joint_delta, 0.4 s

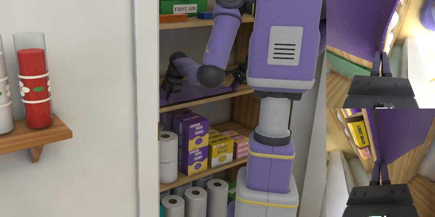R joints 38 -9 -65 57 20 -48 -75, 380 146 910, 41 41 -82, 57 58 58, 3. L joints -30 6 43 118 21 -76 -78, 150 384 912, 26 25 -93, -66 -66 -36, 4. Torso joints 507. Camera -1143 120 1357, 92 20 -34, 22 -98 0

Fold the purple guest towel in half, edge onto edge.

R521519509593532361508497 L498533519554538379525501
